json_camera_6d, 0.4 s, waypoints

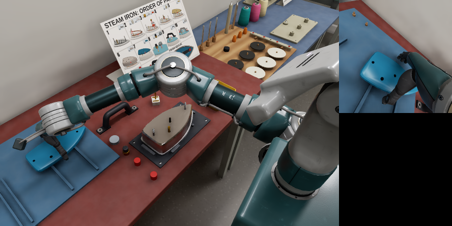R -376 107 830, 0 69 72, -75 -48 46, 96, tips 17 -21 118, 21 115 119, 3 115 120, -13 116 117, -28 113 96. Base. Camera 707, 0 -69 -72
{"arm": {"position": [-0.376, 0.107, 0.830], "rotation": [-0.667, 0.537, -0.517, -0.745, -0.483, 0.460], "gripper": 0.096, "thumb": [0.017, -0.021, 0.118], "index": [0.021, 0.115, 0.119], "middle": [0.003, 0.115, 0.120], "ring": [-0.013, 0.116, 0.117], "little": [-0.028, 0.113, 0.096]}, "base": [0.000, 0.000, 0.000]}

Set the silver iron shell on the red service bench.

{"arm": {"position": [-0.377, 0.100, 0.824], "rotation": [-0.667, 0.541, -0.513, -0.745, -0.486, 0.457], "gripper": 0.096, "thumb": [0.015, -0.023, 0.117], "index": [0.021, 0.117, 0.118], "middle": [0.004, 0.117, 0.119], "ring": [-0.013, 0.118, 0.115], "little": [-0.028, 0.115, 0.094]}, "base": [0.000, 0.000, 0.000]}
